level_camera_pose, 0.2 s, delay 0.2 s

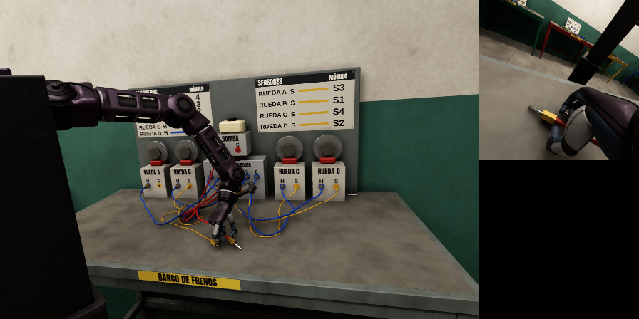R -66 412 728, 17 97 -16, -66 -1 -75, 14, tips 14 21 91, 14 58 91, 5 36 62, -8 34 55, -18 33 50. Base. Camera 423, -2 22 97, 100 7 0
R483603432517597484434499425014t500500500i500500500m500500500r500500500l500500500 B500500500

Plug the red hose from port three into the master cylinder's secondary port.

R484603432515598487432501427014
